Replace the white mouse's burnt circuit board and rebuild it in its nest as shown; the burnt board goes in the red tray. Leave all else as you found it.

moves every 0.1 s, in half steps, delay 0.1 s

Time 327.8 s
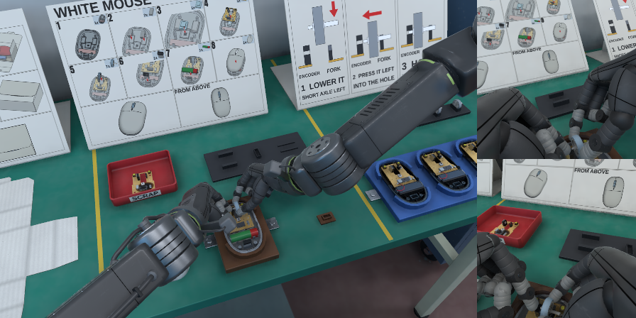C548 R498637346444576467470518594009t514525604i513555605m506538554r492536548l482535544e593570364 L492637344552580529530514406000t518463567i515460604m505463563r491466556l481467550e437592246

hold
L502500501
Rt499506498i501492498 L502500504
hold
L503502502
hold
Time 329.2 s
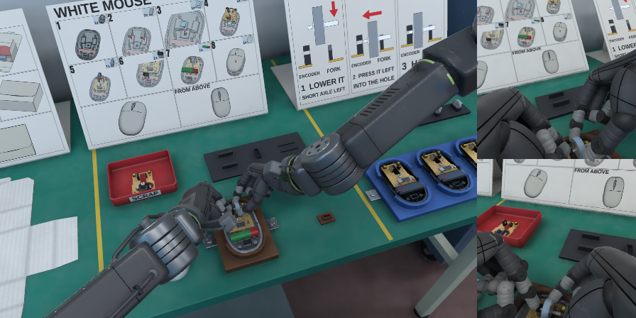C548 R498637346444576467470518594010t513524604i513555605m506538554r492536548l482535544e593570364 L492638344552580529530514406000t518463567i514460604m505463563r491466556l481467550e437593247

L503502499
L504504498
L504506498
L504508498i500499500
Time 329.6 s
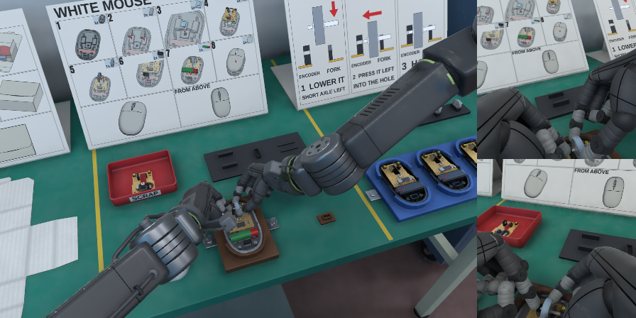C548 R498637346444576468470518594010t514524604i513555605m506538554r492536548l482535544e593570364 L492638345552580529530514406000t518463567i515460604m505463563r491466556l481467550e437593247

hold
L503506499i500501500
Li499498501
hold
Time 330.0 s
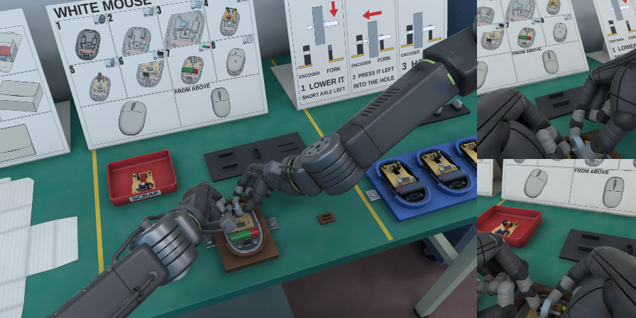C548 R498637346444576468470518594010t514524604i513555605m506538554r492536548l482535544e593570364 L492638344552580529530515406000t518463567i515460604m505463563r491466556l481467550e437593246

Li500499500
hold
hold
L506504499
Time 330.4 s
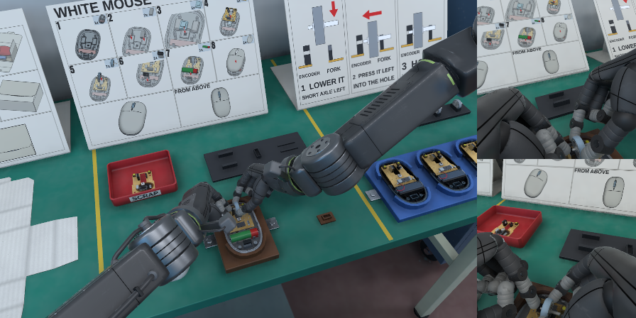C548 R498637346444576468470518594010t514524604i513555605m506538554r492536548l482535544e593570364 L492638344552580529530514406000t518463567i515460604m505463563r491466556l481467550e437593246

R504498501500502500500 Li500500501
hold
R504498501500504500500 Li500501500
R504500501 Li499499500
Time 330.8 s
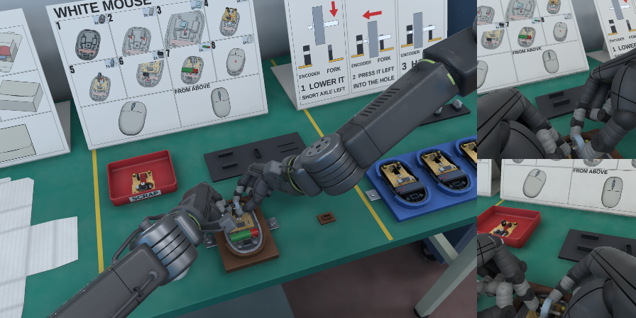C548 R498637347444576468471518594010t514524604i513555605m506538554r492536548l482535544e593570364 L492638344552580529530514406000t518463568i515461604m505463563r491466556l481467550e437593246

hold
R503502499
R503504499 L506504499i500499500
R503504499t500506499
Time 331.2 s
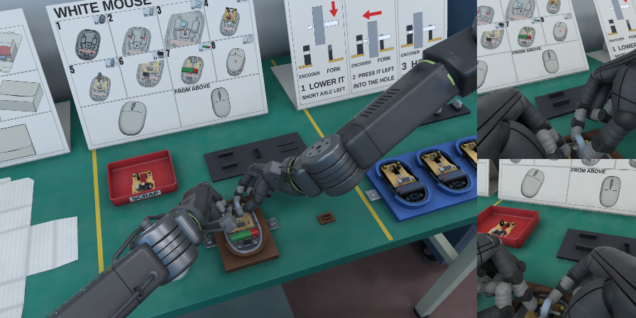C548 R498638347443576469472518594010t514524604i513555605m506538554r492536548l482535544e593570364 L492638344552580529530514406000t518463568i515461604m505463563r491466556l481467550e437593247

R503504499 L506506499
hold
R503502499 L506504499
R501502498 Lt500499500
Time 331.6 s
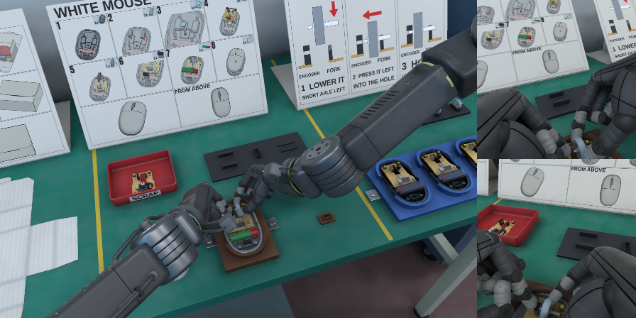C548 R498638347443576469472518594010t514524604i513554605m506538554r492536548l482535544e593571364 L492638345552580529530514406000t518464568i515462604m505463563r491466556l481467550e437593247

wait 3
Rt500504499i500496499m500500501r500500501l501500501 Li499498501
R504500501m500499502
Rr500499502l500499502 L506506499
Rm500500502 L506506499i499497501
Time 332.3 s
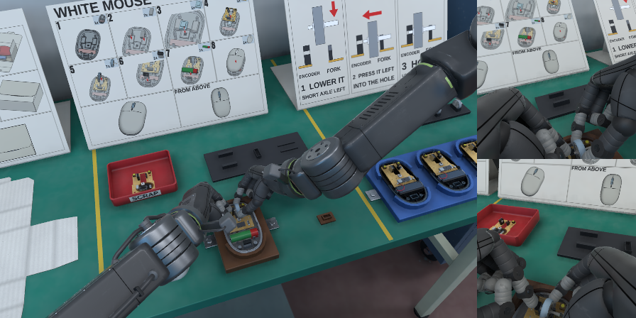C548 R498639347443576469472518594010t514523604i513555605m506537555r492536549l482535544e593571364 L492638344552580529530514406000t518463568i515461604m505463563r491466556l481467550e437593247

Li499497501
R502502501
L504504501i499497501
hold
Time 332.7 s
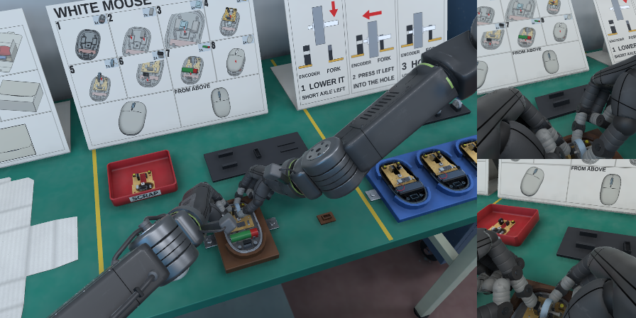C548 R498639347443576469472518594010t514523604i513554605m506537556r492535550l482534546e593571364 L492638344552580529530515406000t518463568i514460605m505463563r491466556l481467550e437593246

R501500498
hold
Rt500506499
Rt500507499i501495499
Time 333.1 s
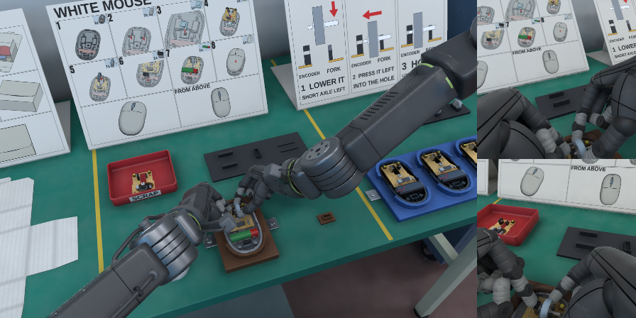C548 R498639347443576469472518594010t514523604i513554605m506537556r492535550l482534546e593571364 L492638344552580529530514406000t518463568i514460605m505463563r491466556l481467550e437593247

R498500499i501494498m500500499r500501499l501501499
Rt500507498i501493498 Li499497501
Rt500505499i500495499
Rt500504499i500497500
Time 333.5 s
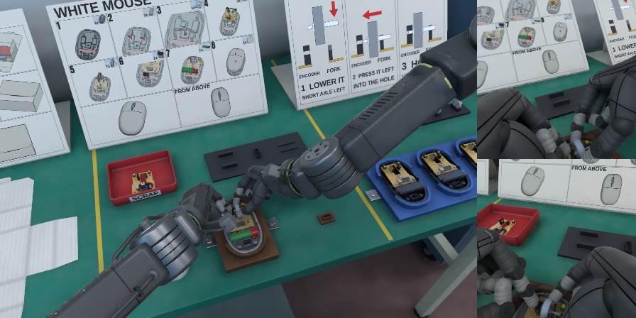C548 R498639347443576469472518594010t513524604i513554605m506537556r492536549l482534545e592571364 L492638344552580529530514406000t518463568i514460605m505463563r491466556l481467550e437593247

R500500500m500500501r500499501l500499501
hold
Rt501505499i501496499
Rt501504499
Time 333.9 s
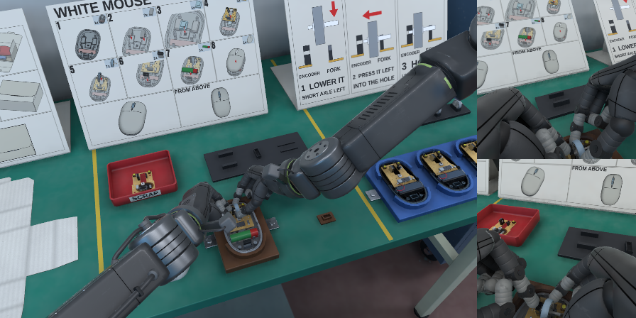C548 R498639347443576469472518594010t513523604i513555606m506537556r492535550l482534546e592571364 L492638344552580529530514406000t518463568i514460605m505463563r491466556l481467550e437593247

hold
R501500498i500496499
hold
hold
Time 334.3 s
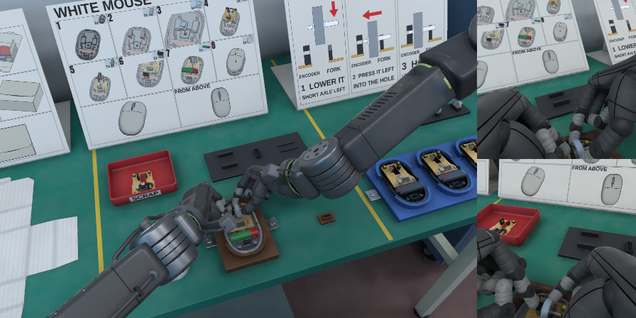C548 R498639347443576469472518594010t513523604i513555605m506537556r492535550l482533546e592571364 L492638344552580529530514406000t518463568i514460605m505463563r491466556l481467550e437593247

hold
R500500500t500505499i500495499
R498500499
Ri501495499
Rt501506498i501494498 Li499496501
